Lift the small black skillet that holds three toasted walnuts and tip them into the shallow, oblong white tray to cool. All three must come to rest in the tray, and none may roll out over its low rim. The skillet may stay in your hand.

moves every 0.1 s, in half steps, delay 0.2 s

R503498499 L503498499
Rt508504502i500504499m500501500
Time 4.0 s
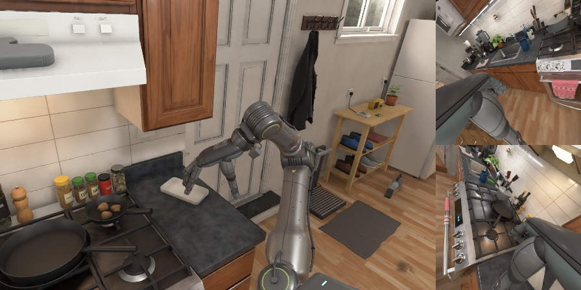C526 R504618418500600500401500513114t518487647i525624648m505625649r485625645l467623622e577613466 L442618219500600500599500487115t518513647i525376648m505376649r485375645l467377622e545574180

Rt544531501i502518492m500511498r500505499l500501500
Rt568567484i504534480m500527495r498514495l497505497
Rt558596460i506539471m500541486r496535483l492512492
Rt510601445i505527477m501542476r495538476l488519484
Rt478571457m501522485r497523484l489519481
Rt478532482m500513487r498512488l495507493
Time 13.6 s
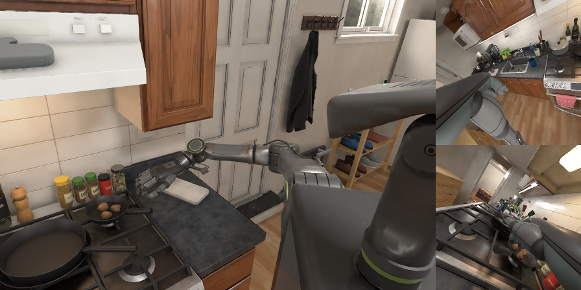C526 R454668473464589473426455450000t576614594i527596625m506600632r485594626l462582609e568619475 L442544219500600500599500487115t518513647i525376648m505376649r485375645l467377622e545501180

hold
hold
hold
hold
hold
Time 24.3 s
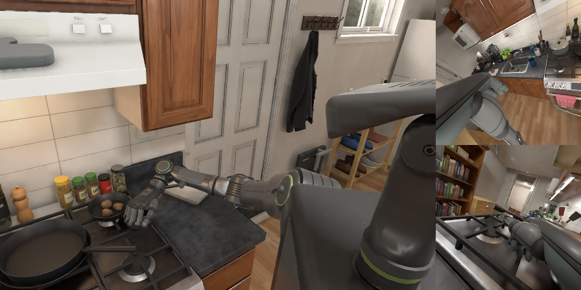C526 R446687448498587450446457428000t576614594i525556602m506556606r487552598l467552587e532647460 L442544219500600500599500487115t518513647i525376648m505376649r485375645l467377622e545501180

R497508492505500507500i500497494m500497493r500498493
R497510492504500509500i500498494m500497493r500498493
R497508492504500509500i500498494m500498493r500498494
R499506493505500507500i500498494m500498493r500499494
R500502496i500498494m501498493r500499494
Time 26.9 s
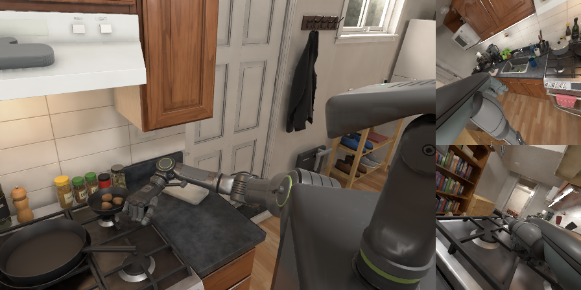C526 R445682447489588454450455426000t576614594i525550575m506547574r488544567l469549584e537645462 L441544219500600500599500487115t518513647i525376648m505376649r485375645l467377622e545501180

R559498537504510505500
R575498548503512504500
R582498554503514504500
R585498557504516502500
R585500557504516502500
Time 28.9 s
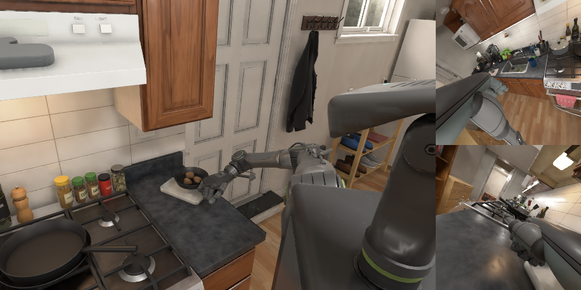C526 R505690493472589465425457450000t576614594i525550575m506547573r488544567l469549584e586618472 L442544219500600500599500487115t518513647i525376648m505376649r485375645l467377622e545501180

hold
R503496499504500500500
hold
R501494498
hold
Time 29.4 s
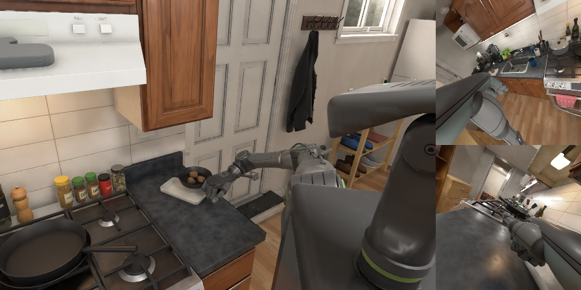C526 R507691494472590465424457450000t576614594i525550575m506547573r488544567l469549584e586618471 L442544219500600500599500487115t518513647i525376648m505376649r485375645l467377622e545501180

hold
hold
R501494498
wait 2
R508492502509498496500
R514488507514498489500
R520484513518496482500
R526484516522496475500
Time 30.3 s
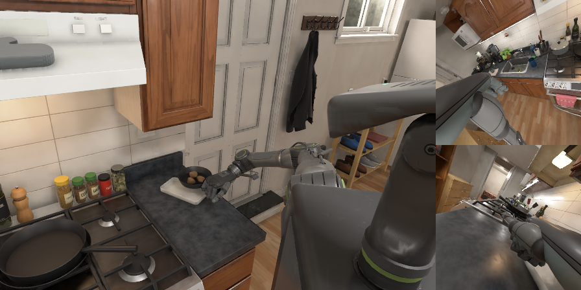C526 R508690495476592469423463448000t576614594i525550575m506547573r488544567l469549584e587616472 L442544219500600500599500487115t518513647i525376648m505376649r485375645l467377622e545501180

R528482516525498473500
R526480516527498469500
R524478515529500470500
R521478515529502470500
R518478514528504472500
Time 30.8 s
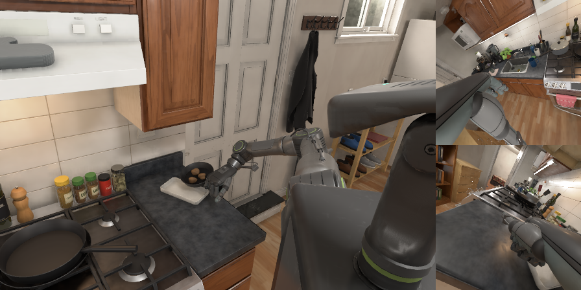C526 R514688499496598482419486443000t576614594i525550575m506547573r488544567l469549584e587602475 L442544219500600500599500487115t518513647i525376648m505376649r485375645l467377622e545501180

R517480511528506472500
R513480509530506473500
R512482508530506473500
R509484505531506475500
R507486504529504474500i499501501m501502504r501500503
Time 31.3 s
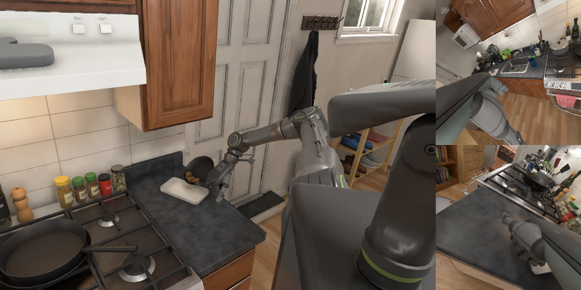C526 R519685503519598501417516447000t576614594i525550575m506547573r488545568l469549583e584584476 L442544219500600500599500487115t518513647i525376648m505376649r485375645l467377622e545501180

R504486502529502474500r501501505
R502486501526502475500i499501501m502502504r501501505
R498486499525502477500m501502503
R496488495522500480500i500501500r500500499
R492488494519500481500i501501499m499501499r500499495
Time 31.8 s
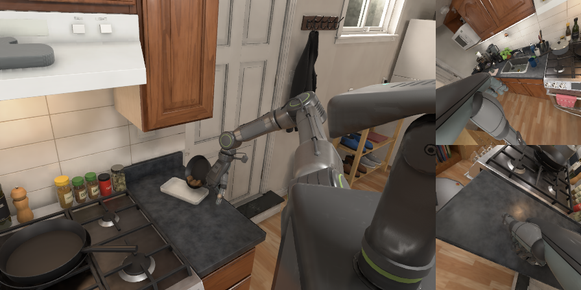C526 R521683504538591517422542454000t576614594i524550577m508549578r489546573l469550584e579575477 L442544219500600500599500487115t518513647i525376648m505376649r485375645l467377622e545501180

R492490494518500482500
R492490494518500482500
R493490492517500484500i500500499m499498496r499500499
R493490492517500484500i500500498m499498496
R493488492517500484500m499499495r499499500
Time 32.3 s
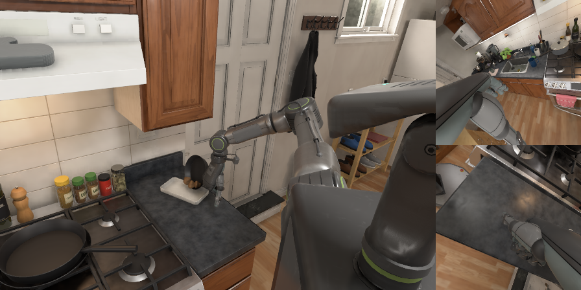C526 R520681504551581527430558459000t576614594i525550576m507548577r488545570l469550583e578582478 L442544219500600500599500487115t518513647i525376648m505376649r485375645l467377622e545501180

R493488492518500482500i500501497
R491486491518500482500m500502498
R491486491518500482500i500502499m501503500r501500499
R491486491515500483500
R491486491515500483500
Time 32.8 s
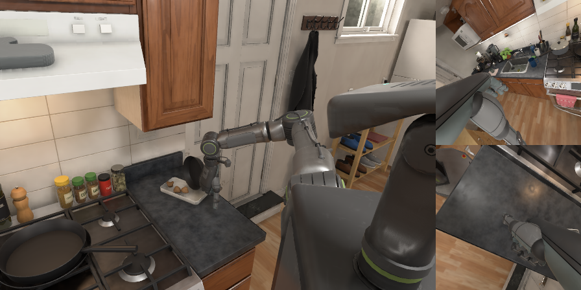C526 R518679503561570536438571467000t576614594i524549574m506547574r488544570l469550583e576594478 L442544219500600500599500487115t518513647i525376648m505376649r485375645l467377622e545501180

R491486491515502483500
R493488492513502489500
hold
hold
Ri500501501m500501502
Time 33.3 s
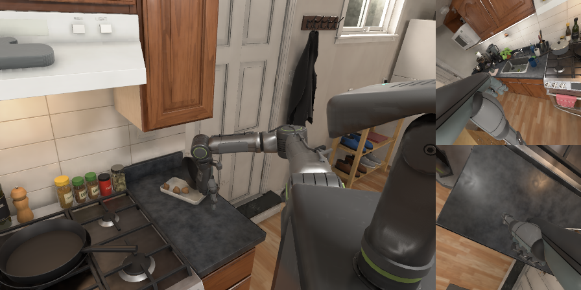C526 R517677502569560541447580473000t576614594i524550575m507547575r488545570l469550583e572605477 L441544219500600500599500487115t518513647i525376648m505376649r485375645l467377622e545501180

Rm500501503
Ri500501501m500502504r500501500
R501488489502504505500
R499476475499514506500i501501499m500502500r499501500
R495464461496522512500i501501498m500500496
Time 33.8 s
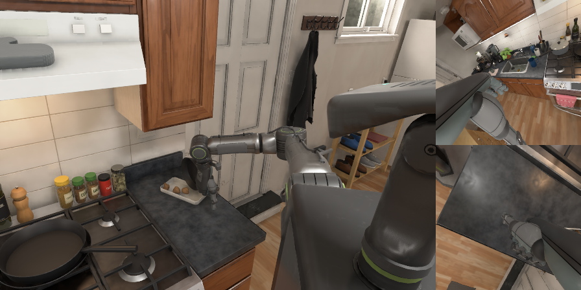C526 R517676501569560541446580473000t576614594i524550577m506549579r488545570l469550583e572605477 L442544219500600500599500487115t518513647i525376648m505376649r485375645l467377622e545501180

R487458451491528518500
R477462448487526525500
R468468448483518532500i499499500m500499498r501499500
R460476450483512536500i498498500m500499497r502499500
R451484455482504540500i498498500r503499500
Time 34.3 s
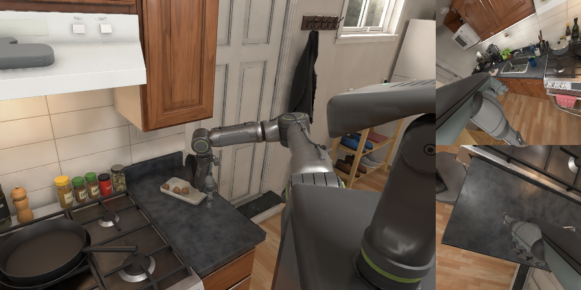C526 R514670492567570525434572477000t577614594i525550576m506548577r488545570l469550584e573589479 L442544219500600500599500487115t518513647i525376648m505376649r485375645l467377622e545501180

R445490458481500542500i498499499r502500499
R440494460481494542500i500501499m500501498r500501499
R438498463482492540500i501502499m500503499r498502499
R434500466482490540500
R435502469479488541500
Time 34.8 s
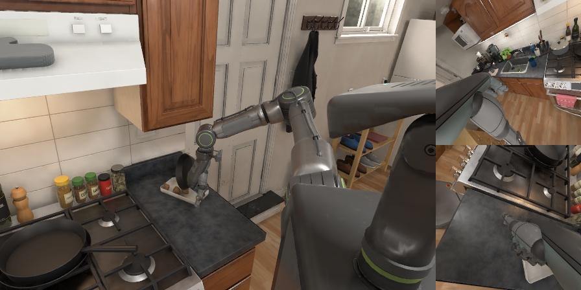C526 R500669482544589512418546466000t577614594i524550575m506548576r489545569l469550583e571571478 L442544219500600500599500487115t518513647i525376648m505376649r485375645l467377622e545501180

R437502470479488541500
R440502469479490541500
R444502469480490539500
R447502468478492538500
R452502466478496538500
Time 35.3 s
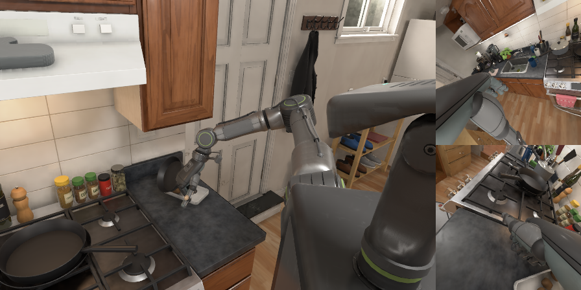C526 R486671475519598499413516454000t577614594i524550575m506548576r488545569l469550583e574581478 L442544219500600500599500487115t518513647i525376648m505376649r485375645l467377622e545501180

R458502465478498538500
R466502465479502536500
R472502463478506538500
R476504463478510538500
R479506462478512538500
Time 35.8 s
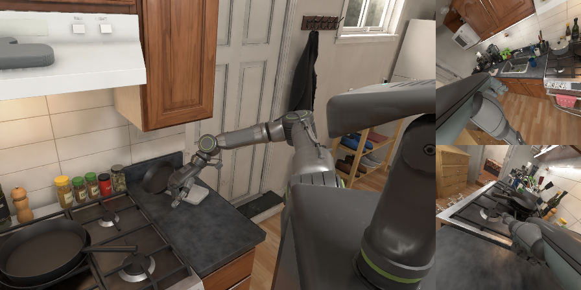C526 R477672468496598483412488453000t577614594i524550575m506548576r488545569l469550583e578593478 L442544219500600500599500487115t518513647i525376648m505376649r485375645l467377622e545501180

R483510464481516537500
R484516465482520538500
R485522468482522538500
R486524470483522536500
R487524477488518532500
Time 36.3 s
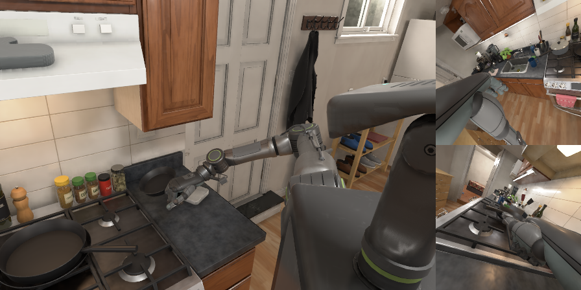C526 R472675460468590470415459468000t577614594i524550575m506548576r488545569l469550583e586605475 L442544219500600500599500487115t518513647i525376648m505376649r485375645l467377622e545501180

R490518484493512523500
hold
R498500495501504507500i501500501m500499500r500500501
hold
Ri502500501
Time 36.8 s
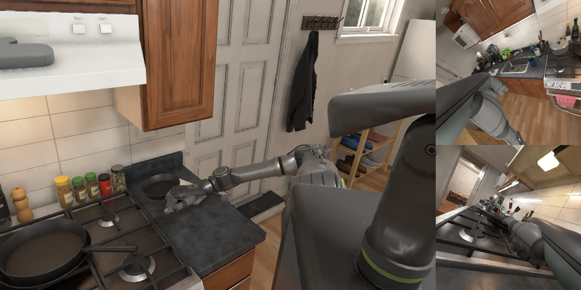C526 R469679457452581467420444479000t577614594i524550575m506548576r488545570l469550583e590618470 L442544219500600500599500487115t518513647i525376648m505376649r485375645l467377622e545501180

R501496498504500500500m500501499r499501500
Ri500499500m500502499r499501499
R501496498i499500499m500503498
hold
hold
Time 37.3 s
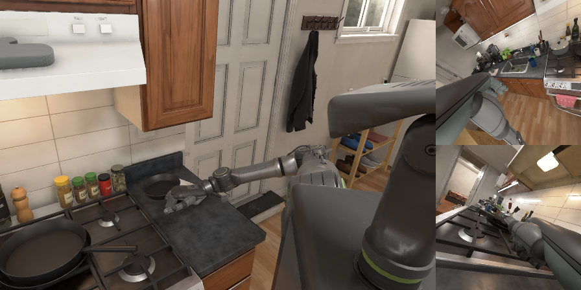C526 R469679457452581467420444479000t577614594i525550576m506548576r488544570l469550583e591619470 L442544219500600500599500487115t518513647i525376648m505376649r485375645l467377622e545501180

Ri499500500m500500499r501501500
R504496497m500499499r502501500
Ri499500500
hold
Ri500500499m500501499r500502499
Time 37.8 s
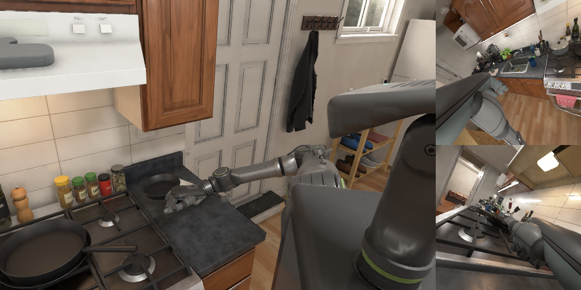C526 R469679457452582467420444479000t577614594i524550576m506547576r489545570l469550583e591618470 L442544219500600500599500487115t518513647i525376648m505376649r485375645l467377622e545501180

Rm500502499r498502499
hold
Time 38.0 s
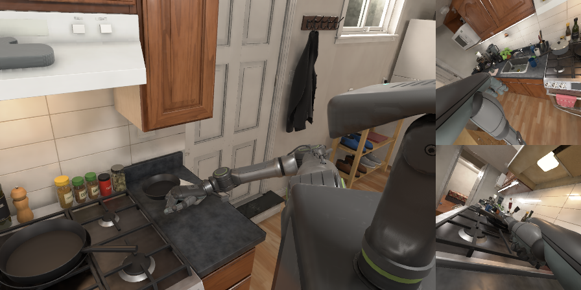C526 R469679457452582467420444479000t577614594i524550576m506547576r489545570l469550583e591618470 L442544219500600500599500487115t518513647i525376648m505376649r485375645l467377622e545501180

hold
hold
hold
hold
hold
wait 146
done
